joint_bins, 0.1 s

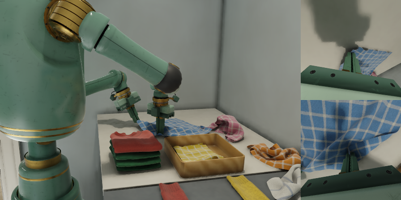R joints 60 24 -82 84 87 -95 -106, 458 -113 814, 0 0 -100, 25 -97 0, 2. L joints 17 6 -35 103 46 -101 -21, 430 31 835, 31 -28 -91, 95 3 32, 2. Torso joints 379. Base. Camera -233 -977 1222, 58 78 -24, 81 -59 1

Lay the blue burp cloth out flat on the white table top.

128 128 128 128 128 128 128 0 128 128 128 128 128 128 128 0 128 128 128 128
